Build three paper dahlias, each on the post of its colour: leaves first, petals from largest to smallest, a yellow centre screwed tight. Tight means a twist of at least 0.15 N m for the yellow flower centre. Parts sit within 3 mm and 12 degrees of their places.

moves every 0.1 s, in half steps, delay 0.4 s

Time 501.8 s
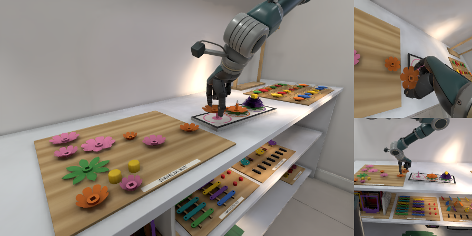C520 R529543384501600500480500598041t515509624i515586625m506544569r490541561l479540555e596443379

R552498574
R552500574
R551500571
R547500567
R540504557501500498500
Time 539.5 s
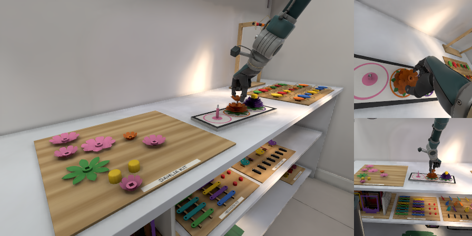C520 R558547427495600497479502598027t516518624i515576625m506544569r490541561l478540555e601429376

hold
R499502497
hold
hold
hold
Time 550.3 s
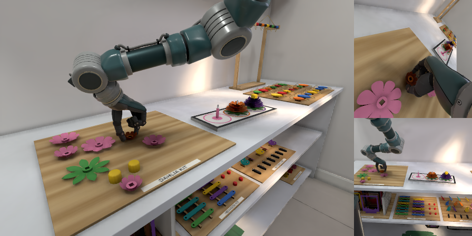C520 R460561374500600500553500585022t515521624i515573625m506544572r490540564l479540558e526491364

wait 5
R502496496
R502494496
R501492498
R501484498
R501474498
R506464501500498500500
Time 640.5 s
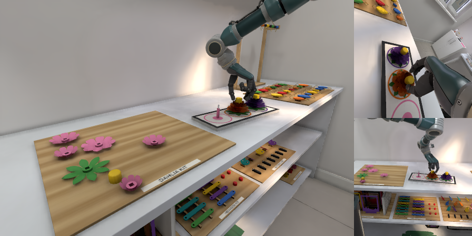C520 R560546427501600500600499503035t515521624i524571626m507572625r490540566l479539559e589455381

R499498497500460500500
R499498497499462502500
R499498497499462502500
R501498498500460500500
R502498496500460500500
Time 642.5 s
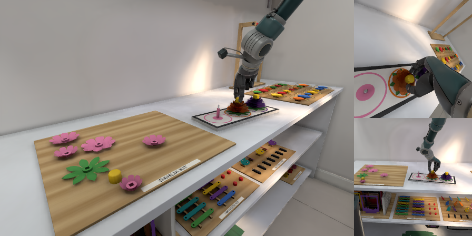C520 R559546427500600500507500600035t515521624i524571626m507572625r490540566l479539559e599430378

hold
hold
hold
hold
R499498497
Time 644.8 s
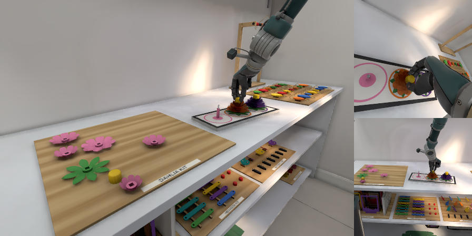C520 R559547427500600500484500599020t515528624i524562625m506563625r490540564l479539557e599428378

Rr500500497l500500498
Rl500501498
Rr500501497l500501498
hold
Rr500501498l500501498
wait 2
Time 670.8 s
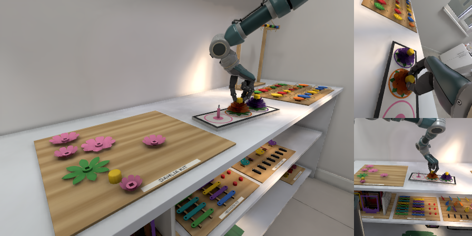C520 R560547427500600500599500512020t516528624i524561626m506563625r490543558l478541553e590454381

R501500498500538500500
R502500496500536500500
R501498498500536500500
R499500497500536500500
R499500497502536501500
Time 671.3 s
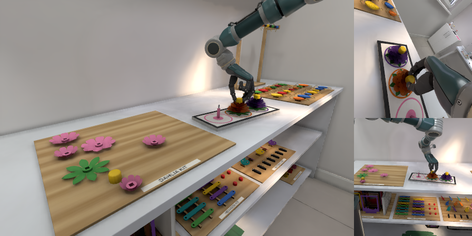C520 R560547427500600500598500481019t515528624i524561626m506563625r490543558l478541553e587458381

R499498497502528501500
R500498496500516500500t501508499
R502500496500506500500m499497499l501500499
R501500498500502500500
Rt501509498i499495498r500500499
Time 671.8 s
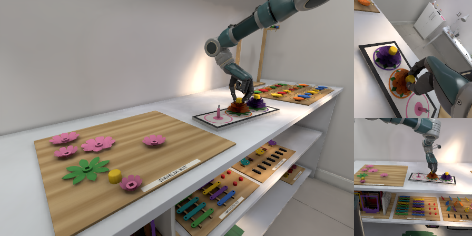C520 R560547427500600500586500450019t515528624i524561626m506563625r490543558l478541553e583463381

Rm500496499l500501499
Rt501507498i500496499m500497499
Rt501502500i500499500m500499500l500500501
Rt500499500i500501500m500501500r500500501l500499501
Rt500498500i499501500m500502500
Rt500498500i500502500m500502500
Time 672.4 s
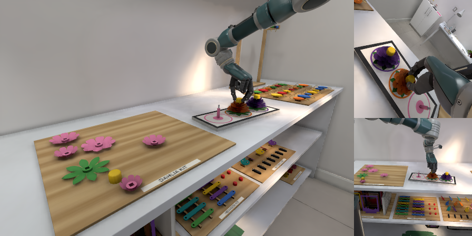C520 R560547427500600500584500446019t515529624i524561626m506563625r490543557l478541552e582463381

R500498496t500498500i500503500m500503500
Rt500494500i500508500m500505500r500500501l501500501
Rt500493500i500511500m500506500r500498503l501499502
Rt500496500i500507500r500498504l501498503
Ri500502500r500499502l501498503
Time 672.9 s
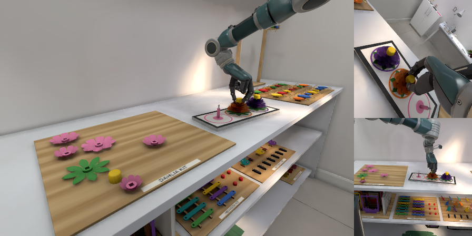C520 R560547427500600500584500446024t515526625i524564626m506566625r490542558l478540553e582463381

Rt500501500r500500502
Rr500500502l500500502
Rm501500500
R501498498500494500500r500500502
R501498498500488500500r500500502l500500501
R502498496502476501500l500500501
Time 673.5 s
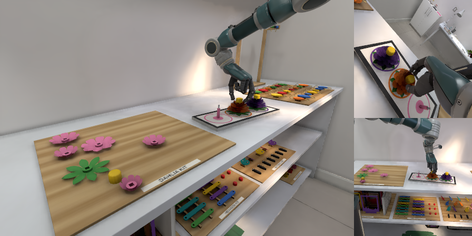C520 R560547427500600500584500446036t515521625i524572626m506572625r490541563l479538557e582463381

R502496496502466501500r500500502l500500501
R502496496500462500500l500501501
R499496497500460500500
R499496497500460500500
R500498496500462500500
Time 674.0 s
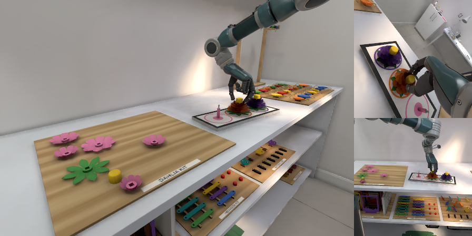C520 R560547427500600500592500460036t515521625i524572626m507572625r490541565l479538559e584461381

R502498496500462500500
R499498497500460500500
R501498498500460500500
R499498497502460501500
R501498498502462501500
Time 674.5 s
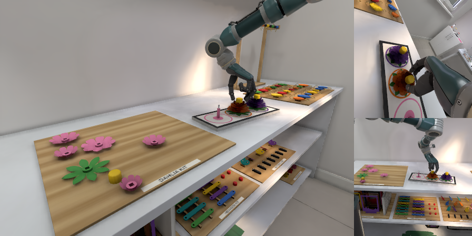C520 R560547427500600500600500496036t515521625i524572626m507572625r490541566l479539559e588457381

R500498496500462500500
R499498497500460500500
R501500498500460500500
R501498498500462500500
R502498496500462500500
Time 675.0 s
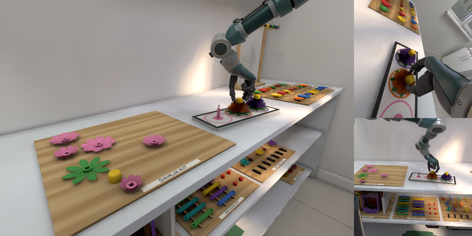C520 R560547427500600500596500529036t515521625i524572626m507572625r490541566l479539559e591453380

R500498496502460501500
R499498497502460501500
R499498497500462500500
R501498498500462500500
R499498497500462500500
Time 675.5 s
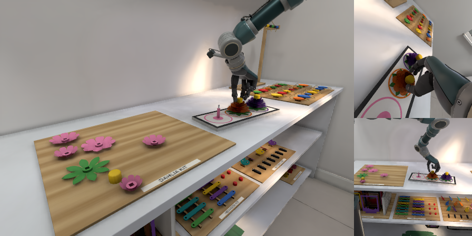C520 R560547427500600500577500564036t515521625i524572626m507572625r490541566l479539559e596445379

R499498497499460502500
R502498496500460500500
R502498496502462501500
R499498497502462501500
R499500497500460500500
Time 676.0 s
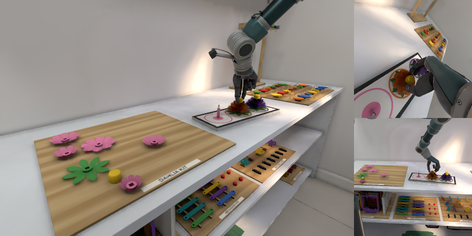C520 R559547427500600500548500587036t515521625i524572626m507572625r490541566l479539559e598438379

R499498497500460500500
R500500496499462502500
R500500496499462502500
R501500498500462500500
R501500498500472500500
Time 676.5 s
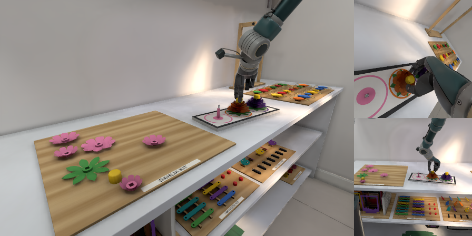C520 R559547427500600500517500598036t515521625i524572626m507572625r490541566l479539559e599433378

R501498498502482501500
hold
R501498498500498500500
hold
hold
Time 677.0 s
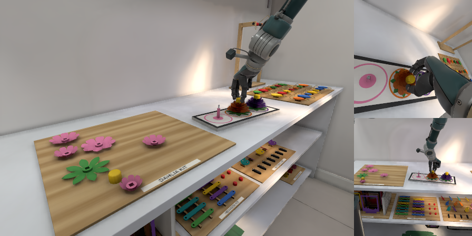C520 R559547427500600500485500599036t515521625i524572626m507572625r490541566l479539559e599428377

Rt500504500i500496500m500497500
Rt500506500i500493500m500495500
Rm500495500
Rt500505500i500493500m500495500
Rt500505500i500493500m500495500
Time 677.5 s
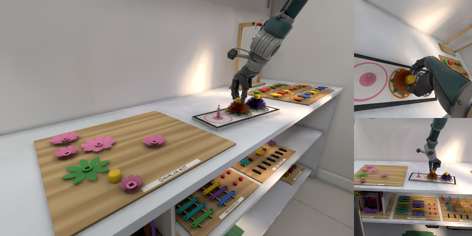C520 R560547427500600500484500599034t515522625i524571626m507571625r490541566l479539559e599428377

Rt500500499i500493500m500495500
Ri500498500m500497500
Rt501506499i499496499m499498499r500500499
Rt501512498i499495498m499497498r500500497l500500498
hold
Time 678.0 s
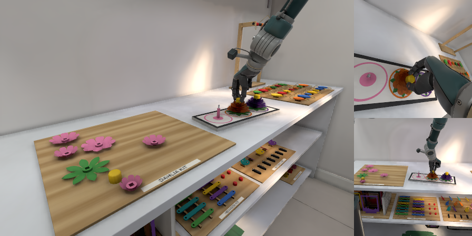C520 R560547427500600500484500599021t515528625i524563626m507564626r490541566l479539559e599428377

Ri499494498m500496499r500500497l501500497
Rr500500497
Rl501501498
Rm500496498r499500497l500500498
hold
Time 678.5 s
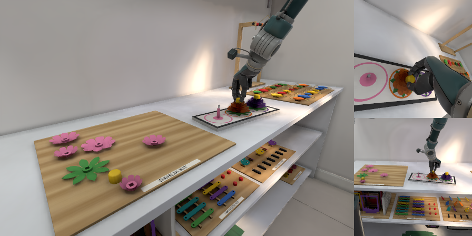C520 R560547427500600500484500599019t515529624i524562626m506564625r491541563l479539557e599428377

Rr500500497l500500498
hold
Rr500501497l500501498
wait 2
R499498497500506500500r500501499l500501499
R501498498500512500500
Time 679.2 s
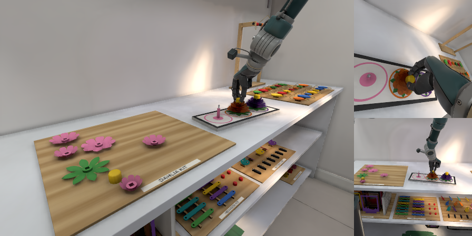C520 R560547427500600500484500599019t515529625i524562626m506563625r490541558l479540553e599428377

R501498498502522501500
R501498498502532501500r499501499
R501498498500536500500
R501498498500536500500
R501498498500538500500
R499498497500538500500
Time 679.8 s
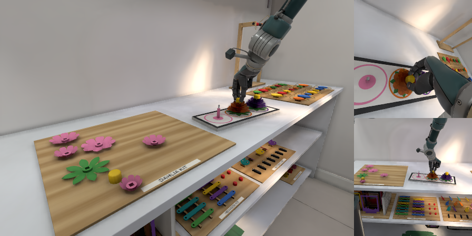C520 R560547427500600500496500600019t514529625i524561626m506563625r490542556l478541551e599430378

R501498498501536498500
R501498498501536498500
R502498496500538500500
R500500496500538500500
R500498496500536500500
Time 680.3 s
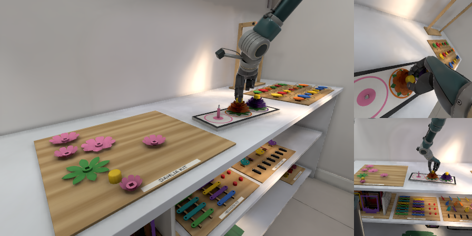C520 R560547427499600500530500595019t514529625i524561626m506563625r489542556l478542551e599435378

R499498497500536500500
R501498498500538500500
R501498498500538500500
R501498498500536500500t503510498i498493498m500496499
R501498498500536500500
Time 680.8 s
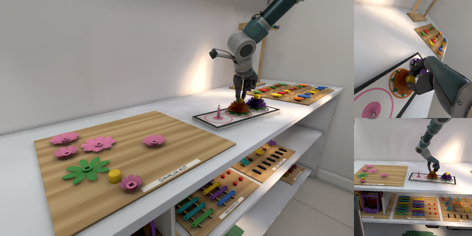C520 R560547427500600500561500579019t514529624i524561626m506563625r489542556l478542551e597441379

R502498496500536500500
R500498496500538500500e482522505
R499500497500538500500
R499500497500536500500
R502498496500536500500
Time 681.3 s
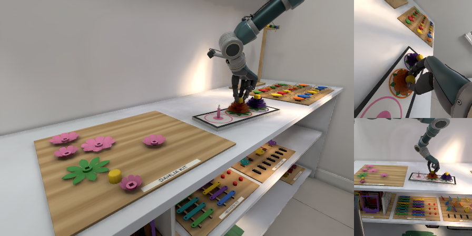C520 R560547427500600500584500554019t514529625i524561626m506563625r489542556l478542551e595448379

R501498498500536500500
R501500498500536500500
R500500496500538500500
R500500496500538500500
R499500497500536500500
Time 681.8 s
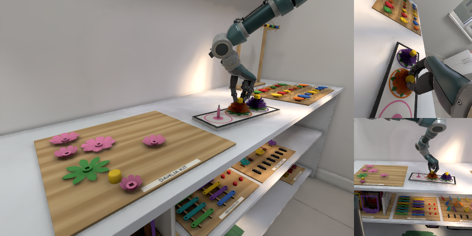C520 R560547427500600500597500522019t514529625i524561626m506563625r489542556l478542551e591453380

R499498497500536500500
R500498496500538500500
R500500496500538500500
R501500498500536500500
R501498498500536500500
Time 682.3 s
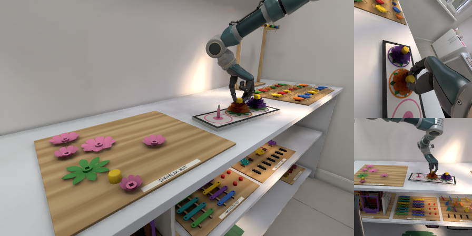C520 R560547427500600500599500488019t514529625i524561626m506563625r489542556l478542551e587458381

R501498498500536500500
R499500497500528500500
R499498497500516500500
hold
R502498496503502499500
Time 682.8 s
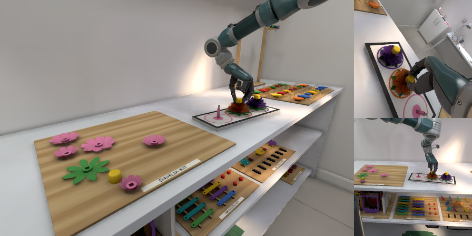C520 R560547427500600500591500458019t514529625i524561626m506563625r489542556l478542551e583462381

hold
R501498498500500500500
hold
hold
Rt502508498i499494498m500497499
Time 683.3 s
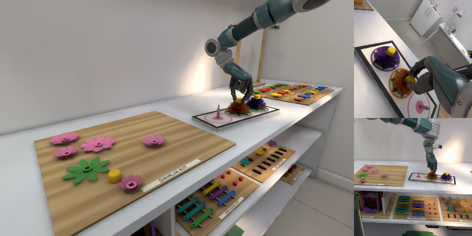C520 R560547427500600500584500446019t514529625i524561626m506563625r489542556l478542551e582463381

Rt501503500i500498500m500499500
Rt500499500i500501500m500501500
Rt500499500i500501500m500501500
Rt500498500i500502500m500502500
Rt500498500i500502500m500503500
Rt500495500i500507500m500506500r500499501l500499501
Rt501494500i499510499m500507500r501497503l500499504
Rt501496500i500507499m500505500r500498506l500499503
Rr500499505l501499506
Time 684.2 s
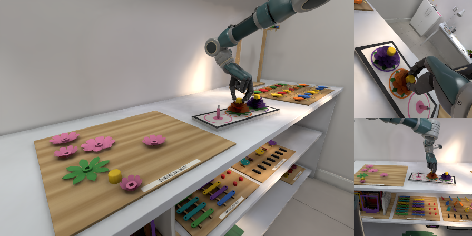C520 R560547427500600500584500446023t514527625i524564626m506565626r489542556l478542551e582463381

Rl501499504
Ri500499500r500500502l501499504
Rr500500502
Rr500500502
Rm500499500r500500502l500500501
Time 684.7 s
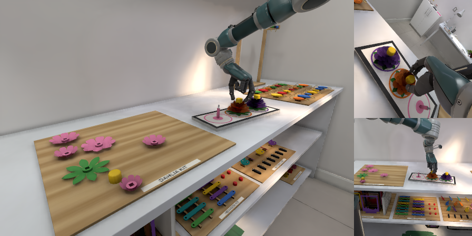C520 R560547427500600500584500446036t515521625i524572625m506572626r490540562l478540556e582463381

R500498496500494500500r500500502
R500498496500488500500
R502498496502476501500
R502496496502466501500
R502496496500462500500
R499496497500462500500
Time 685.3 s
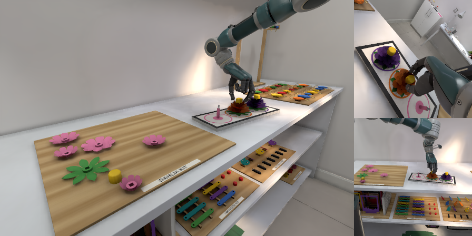C520 R560547427500600500586500449036t515521625i524571625m506572626r490540566l479539560e582463381

R501496498500460500500
R501498498500460500500
R502498496500462500500
R500500496500462500500
R499498497500460500500
